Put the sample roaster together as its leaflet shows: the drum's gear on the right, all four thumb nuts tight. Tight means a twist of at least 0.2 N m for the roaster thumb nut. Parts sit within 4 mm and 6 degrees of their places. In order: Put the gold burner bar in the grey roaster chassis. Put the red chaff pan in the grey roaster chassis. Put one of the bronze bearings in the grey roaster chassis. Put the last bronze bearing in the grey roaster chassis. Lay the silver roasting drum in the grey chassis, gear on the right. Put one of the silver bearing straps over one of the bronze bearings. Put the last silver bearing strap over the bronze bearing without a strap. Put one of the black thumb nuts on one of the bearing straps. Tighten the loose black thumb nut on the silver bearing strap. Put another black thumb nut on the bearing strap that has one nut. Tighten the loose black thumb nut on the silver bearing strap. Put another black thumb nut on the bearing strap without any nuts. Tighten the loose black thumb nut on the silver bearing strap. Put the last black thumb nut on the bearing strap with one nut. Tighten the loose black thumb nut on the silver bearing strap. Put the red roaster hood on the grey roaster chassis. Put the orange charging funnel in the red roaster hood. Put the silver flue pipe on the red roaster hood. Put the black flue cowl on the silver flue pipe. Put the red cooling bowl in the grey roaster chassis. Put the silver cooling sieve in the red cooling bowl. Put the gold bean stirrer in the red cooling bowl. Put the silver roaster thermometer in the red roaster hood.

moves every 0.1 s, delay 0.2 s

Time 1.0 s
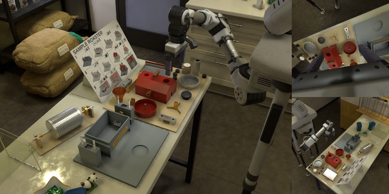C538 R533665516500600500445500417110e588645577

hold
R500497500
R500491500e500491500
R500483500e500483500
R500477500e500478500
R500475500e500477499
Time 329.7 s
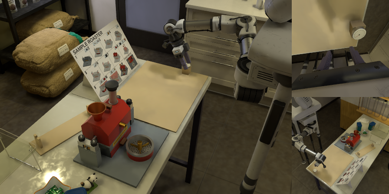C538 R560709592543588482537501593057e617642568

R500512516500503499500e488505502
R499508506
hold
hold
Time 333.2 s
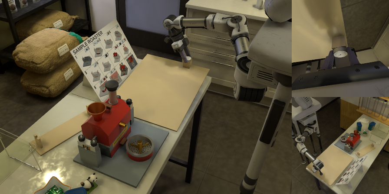C538 R562708606545587478547498588040e609642569

R466479481503499508500
R455485473505500510500
R451491468506500512500
R450494464506500513500
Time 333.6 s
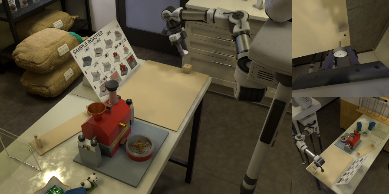C538 R554697602538590479547500588040e608636567

R452494462506500513500
R454495460507500514500e498500500
R455495458507500514500e498508503
R457494456507500515500e496514505
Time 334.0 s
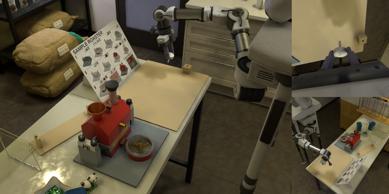C538 R533694587522597489547500588040e606632565

R458493454507500515500e493509503
R461493451507499515500e490505502
R464494448507499515500e487508503
R467495447507500515500e485505501
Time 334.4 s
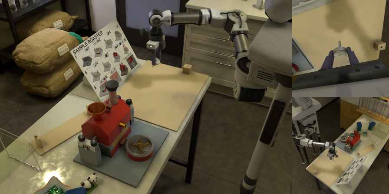C538 R513691568500600500547500588040e604636567

R470495446507500515500
R474494444507499515500e480502499
R478492444507499515500e476505499
R482492444507500515500e474497495
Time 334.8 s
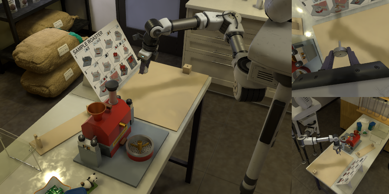C538 R498689545478597512547500588040e597636567

R486492443507500515500e468501494
R492492442507499515500e465500491
R496492441507499514500e458500487
R499493441507500514500e452499482
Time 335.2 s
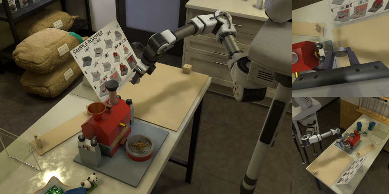C538 R490685520457587522546500589040e585637565

R501493441507500514500e450491474
R503493442507500513500
R505493443506500513500
R509498442506499513500
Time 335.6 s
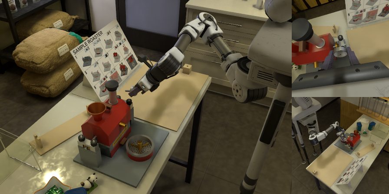C538 R489682494439573531545500589040e565635557

R512506444506499512500
R511520452505500510500
R509534463503500507500
R505541479501500504500
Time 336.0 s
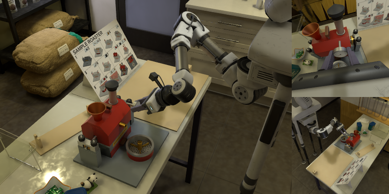C538 R492681469426557537545500589040e542626535

R502540492
R499528499
R497515500
R494506502
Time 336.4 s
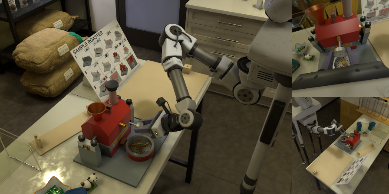C538 R494697459423550539545500589040e528632518

R493502503
R495500503
hold
hold
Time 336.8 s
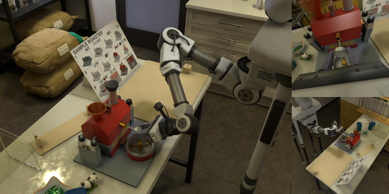C538 R492702459423550539545500589040e527635518

R500500499501500500500
hold
hold
R500499501500500501500
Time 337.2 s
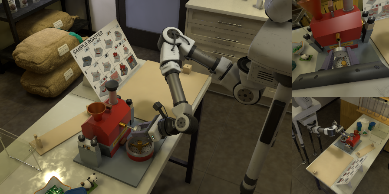C538 R492702460423550539545500589040e527635518

R499499501
R497499502
R496500502
R495500502500499500500
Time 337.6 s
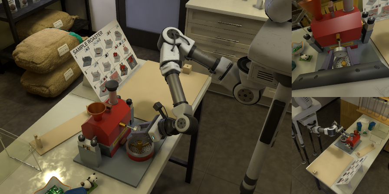C538 R491701460422549539545500589040e527634518

R496500502
R497500503
hold
hold
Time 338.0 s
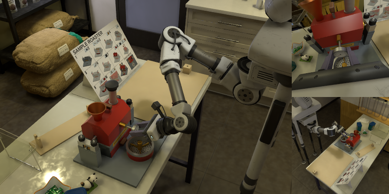C538 R490701460422549538544500590040e528634520

hold
R495501504
R490501506
R486501508
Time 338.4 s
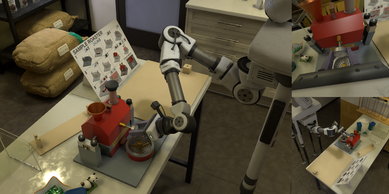C538 R489701461422549538544500590040e528634520

R485501509
R487501508
R491501506
R496501503
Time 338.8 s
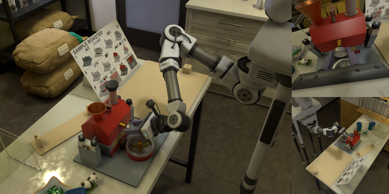C538 R484701463422549538544500590040e530634523

hold
hold
R498501502500501500518
hold
hold
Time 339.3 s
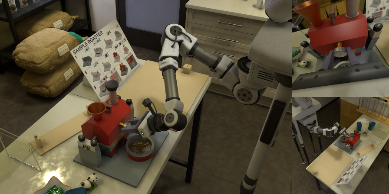C538 R482701465422549538544500590040e530634524

hold
hold
R501500499
hold
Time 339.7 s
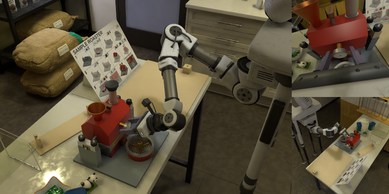C538 R481701465422549539544500590058e530634524

hold
hold
R505497498
R511494495e500494495
R518490490
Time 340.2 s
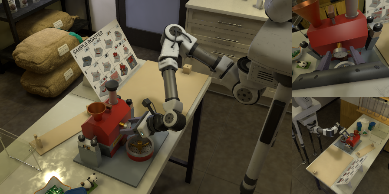C538 R481701465422549539545500590058e530634524

R524484487500500500532
R523474489
R520465491
R516462494
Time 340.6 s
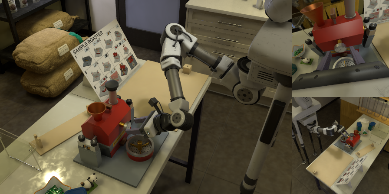C538 R489697461422549538544500590058e530631521

R512463495
R508472497
R504483498
R501492499
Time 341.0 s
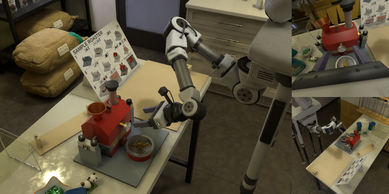C538 R496681458422549538544500590084e534624521

hold
hold
hold
hold
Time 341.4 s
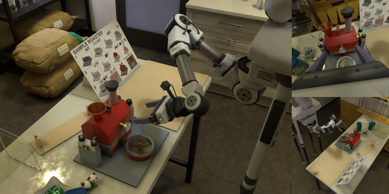C538 R497676457422549539544500590090e535622521

hold
hold
hold
hold
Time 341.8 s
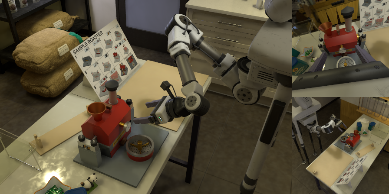C538 R497676457422549539545500590090e535622521

hold
hold
hold
hold
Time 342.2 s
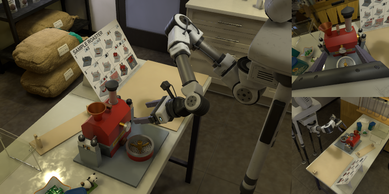C538 R497676457422549539545500590090e535622521

done
